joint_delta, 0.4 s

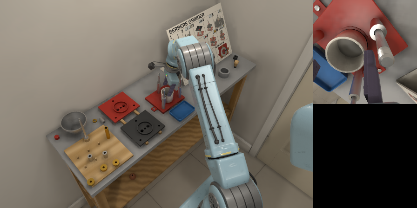R joints 27 55 -11 73 10 68 52, 618 -300 889, 13 22 -97, 86 -51 -1, 66. Torso joints 523. Base. Camera 19 331 1705, 49 -46 -74, -69 -73 0

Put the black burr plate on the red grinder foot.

R476393499588466529473500 B500500500
